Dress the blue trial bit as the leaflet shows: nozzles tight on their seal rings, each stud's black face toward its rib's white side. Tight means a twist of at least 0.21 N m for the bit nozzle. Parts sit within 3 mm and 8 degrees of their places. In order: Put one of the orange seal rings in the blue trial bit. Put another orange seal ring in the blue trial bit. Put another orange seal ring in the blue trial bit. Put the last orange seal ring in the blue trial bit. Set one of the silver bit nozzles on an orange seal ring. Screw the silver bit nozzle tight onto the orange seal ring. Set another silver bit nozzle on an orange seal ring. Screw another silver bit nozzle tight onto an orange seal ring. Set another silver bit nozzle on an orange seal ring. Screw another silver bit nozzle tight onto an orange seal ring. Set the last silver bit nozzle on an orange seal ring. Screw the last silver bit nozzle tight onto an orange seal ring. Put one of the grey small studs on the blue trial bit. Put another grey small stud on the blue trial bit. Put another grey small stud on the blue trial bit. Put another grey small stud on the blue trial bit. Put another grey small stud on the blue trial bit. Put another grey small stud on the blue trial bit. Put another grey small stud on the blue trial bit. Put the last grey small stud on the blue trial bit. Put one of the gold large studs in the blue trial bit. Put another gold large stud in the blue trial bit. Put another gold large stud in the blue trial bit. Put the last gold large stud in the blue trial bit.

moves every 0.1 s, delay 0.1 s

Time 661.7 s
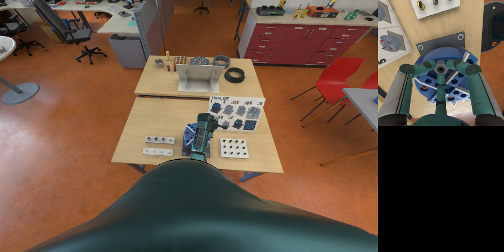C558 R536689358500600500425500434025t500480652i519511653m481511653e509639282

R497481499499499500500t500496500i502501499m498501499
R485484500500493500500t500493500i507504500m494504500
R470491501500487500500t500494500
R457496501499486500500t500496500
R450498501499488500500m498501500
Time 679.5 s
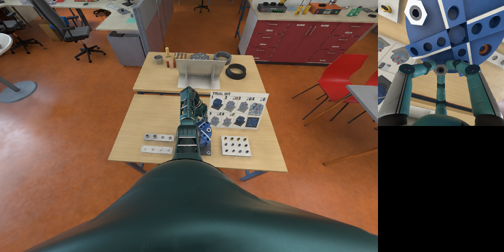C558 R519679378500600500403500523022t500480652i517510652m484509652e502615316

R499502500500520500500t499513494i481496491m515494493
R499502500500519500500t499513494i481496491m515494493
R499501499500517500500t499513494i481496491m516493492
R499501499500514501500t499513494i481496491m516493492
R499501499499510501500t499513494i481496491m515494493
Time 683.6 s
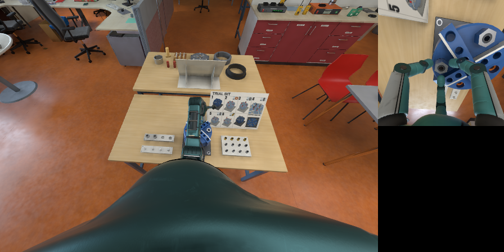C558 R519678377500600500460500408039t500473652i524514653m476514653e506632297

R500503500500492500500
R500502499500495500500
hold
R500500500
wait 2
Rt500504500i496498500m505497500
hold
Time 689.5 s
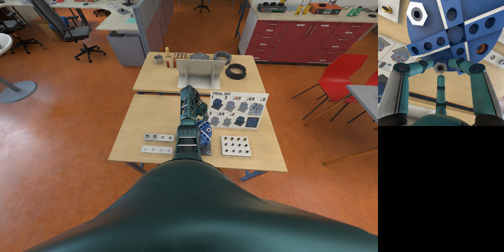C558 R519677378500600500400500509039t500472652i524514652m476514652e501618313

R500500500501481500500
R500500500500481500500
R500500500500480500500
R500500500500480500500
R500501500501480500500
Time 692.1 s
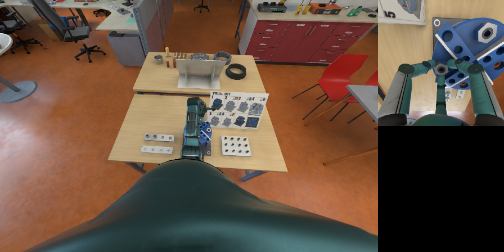C558 R519679378500600500447500415029t500478653i520512653m481511652e505632297

Ri500500499m504498500
R500500500500503500500t500504499i497498499m502499499
R500500500500507500500t500510496i490494495m509495495
R500500500500512500500t500513494i485491493m513492493
R500500500500516500500
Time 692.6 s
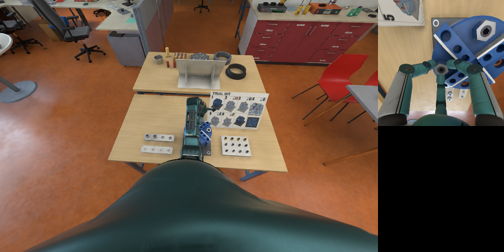C558 R519679377500600500440500420025t500479652i519511652m483510652e504631298

R500500500500519500500t500511495
R499500500500520500500
R499499500500520500500
R499499500500519500500t500512495i486492493m513493493
R499499500500519500500t500513494i484491492m515492492
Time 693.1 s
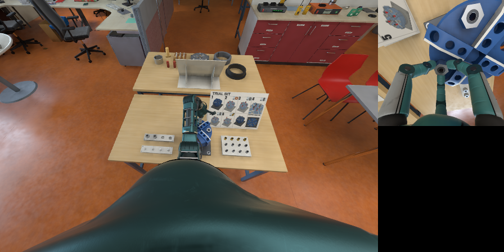C558 R519679377500600500417500445024t500480652i518511652m483510652e503628302

R499499500500520500500t500515494i482490491m516491491
R499499500500520500500t500515493i482489490m517490490
R500499499500519500500t500514494i484490492m515491492
R500499499500519500500t500515493i482489490m517490490
R500500499499519500500t500514493i483490491m516491491
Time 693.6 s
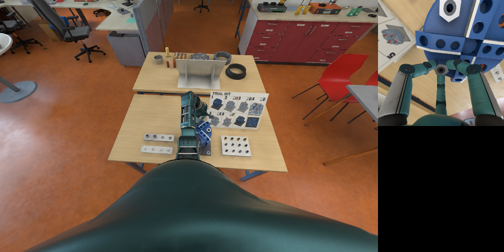C558 R519679377500600501403500476024t500480652i518510652m483510652e502624307

R500499499499520500500t500511496i488492494m512493494
R500499499500520500500
R500499499500519500500t500511495i487492493m513493493
R499500499500519500500t500511495i487492494m512493494
R499499500500520500500i488492494
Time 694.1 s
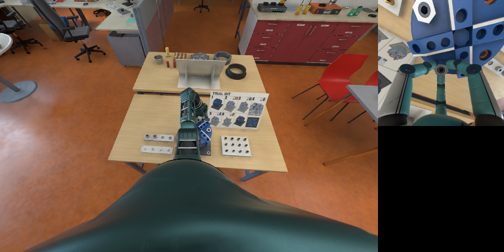C558 R519679377500600500400500507024t500480652i518510652m483510652e501619312

R499499500500520500500
R499499500499519500500t500512495i486491493m514492493
R499499500499519500500t500511496i487492494m512493494
R499499500500517500500t500511495i487492493m513492493
R499499500500514500500i487492494m512493494
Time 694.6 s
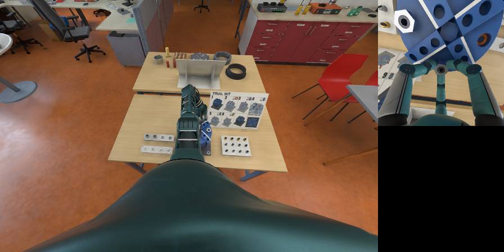C558 R519679377500600500409500541024t500480653i518510652m483510652e502610319

R499499500500510501500i487492493m513492493
R499499500500507501500t500513494i485491492m515491492
Rt500515494i483490491m517490491
Rt500515493i482489490m518490490
hold
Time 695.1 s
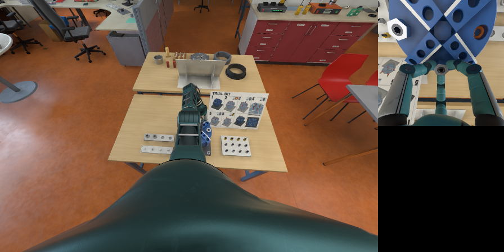C558 R519679377500600500415500553023t500480652i518510652m483510652e503604323

hold
R499498500t500509496i489493495m511494495
R499496500500499500500t500502499i498499499m502499499
R499494500500494500500t500499500i501500500m499500500
R499493500500489500500t500499500i501501500m499501500
R500495499501485500500t500499500i502501500m499501500
R500499499500482500500t500499499m498501499
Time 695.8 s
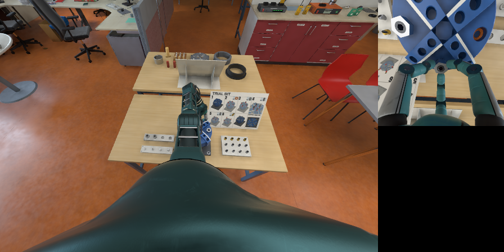C558 R519677378500600500410500544028t500477653i519511652m481511652e502610319

R500501499500480500500t500495499i504502500m496503500
R500501500500480500500m495503500
R500501500500481500500
R500500500500481500500m498501500
R500500500500481500500i501501500
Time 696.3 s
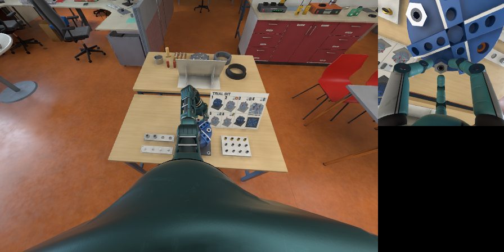C558 R519677377500600500401500515038t500472652i523513652m476514652e502617314

R501501499500481499500
R500501500501481500500
R500501500501481500500
R500500500500481500500
R500499500500481500500
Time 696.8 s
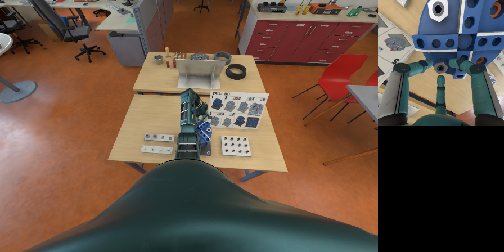C558 R519677377500600500402500478039t500472652i524514652m476514652e502624307

R500499500500481500500
R500501500500481500500
R500500500500481500500
R500500500501481500500
R499500500501481500500
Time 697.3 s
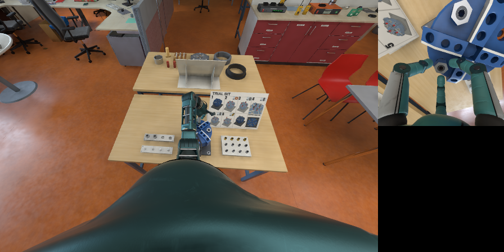C558 R519677377500600500416500446039t500472652i524514652m476514652e503628302

R499501500500481500500
R500500501500481500500
R500500501500481501500
R500500500500481501500
R500501500500481500500
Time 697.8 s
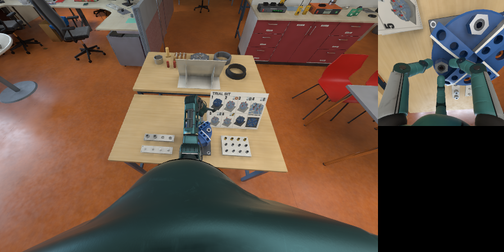C558 R519677378500600500439500421039t500472652i524514652m476514652e504631298

R500501500501481500500
R500502499500482500500
R500503499500485500500
R500504500500489500500
R500504500500493501500
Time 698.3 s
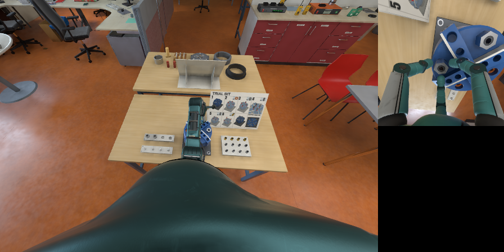C558 R519678377501600500465500406039t500472652i524514652m476514652e506632296

R500502500500496501500
hold
hold
Rt500502500i498499500m502499500
Rt500504500i496498500m504498500
Rt500504500i496498500
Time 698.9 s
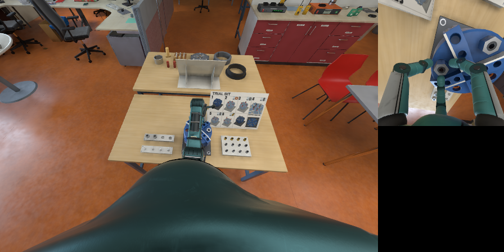C558 R519679377500600500470500405037t500473652i523513652m477513652e507632296

Rt500504500i496498500m504498500
Rt500504500i496498500m504498500
Rt500504500i496498500m504498500
R500500500t500504500i500500499m504498500
Rt500499500i500500499m504498500
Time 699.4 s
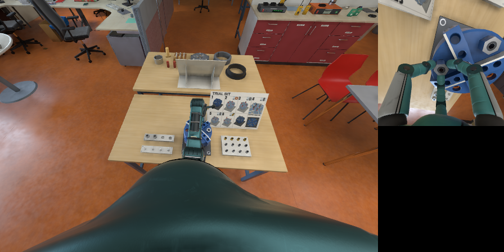C558 R519679377500600500470500405026t500479652i519511653m482511652e507632296

Rt500503499i494497498m504498498
Rt500508496i487492494m510494494
Rt500511495i484491493m513493493
R500500500500504500500
R500499500500508500500
R500499500500513500500i486492494
R500499500500517499500
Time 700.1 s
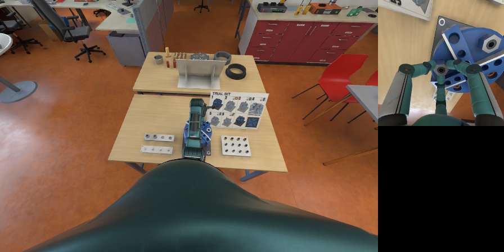C558 R519679377499600500463500407023t500480652i518510652m484509652e506632296

R500499500500519499500
R500500500500519500500
R500500500500519500500
R500500500500520500500
R500499500500520500500
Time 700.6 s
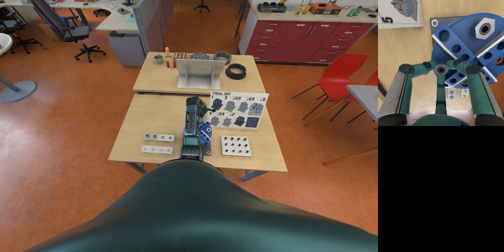C558 R519679377500600500437500422023t500480652i518510652m484509652e504631298

R500499500500519500500
R500499500500519500500
R500499500500519500500
R501499499500519500500
R500498499500519499500
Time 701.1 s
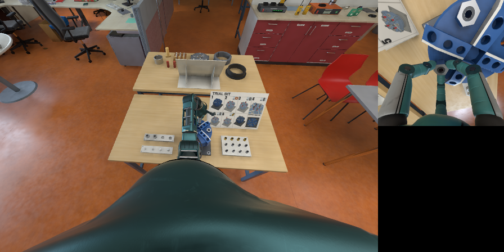C558 R519679377499600500415500448023t500480652i518510653m484509652e503628302

R500499499500519499500
R500499499500519500500
R500499499500519500500
R499499500500519500500
R499499500500519500500
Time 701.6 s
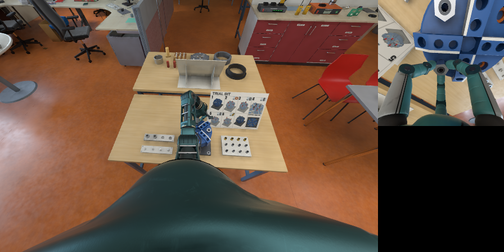C558 R519679377500600500401500483023t500480652i518510653m484509652e501622308

R499499500500519500500
R499500500500519500500
R499500500500519500500
R500500500500519500500t500511496i486491493m513492493
R500500500499519500500t500512495i484490491m515491492
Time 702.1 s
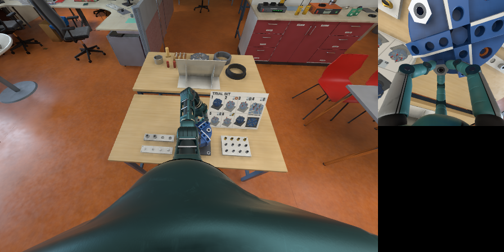C558 R519679378500600501401500517023t500480652i518510653m484509652e501616315

R499500500499519500500t500513494i483489490m516490491
R499500499500519500500i483489491m516490491
R500500499500516500500i483489490m516490490
R500500499500513501500t500514494i482488490m517489490
R499500499500509500500t500510496i488491494m512493494
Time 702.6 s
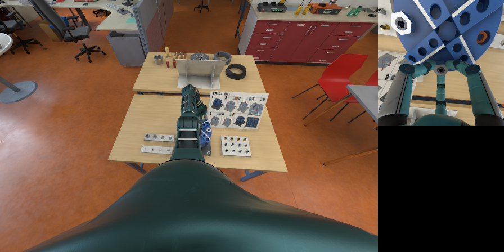C558 R519679377500600500410500544022t500480652i517510652m484509652e502608320

R499500499500506500500i488491494
Ri487491493m513492493
Rt500512494i485490491m515491491
Rt500514493i483488490m517490490
Ri482488489m517489489
R499500499500500500500t500511495i486491493m513492493
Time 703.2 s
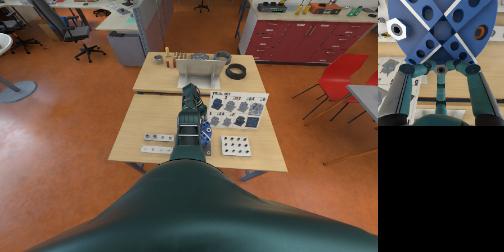C558 R519679377500600500415500553022t500480652i517510652m484509652e503605323

R499499499t500504499i495497498m505497498
R499497499500499500500t500499500i501500500m499500500
R499496499500495500500t500499500i501501500
R499495499500490500500t500498500i501501500m499501500
R500496500500485500500t500498500i502501500m499501500
R500497500500482500500t500495500i505503500m495503500
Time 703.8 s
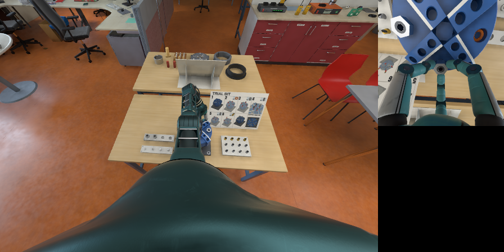C558 R519678377500600500409500542028t500477652i519511653m481511653e502610319

R500499500500480500500
R500500500500480500500
R500500501500480500500
R500500500500481500500
R500500500500481500500
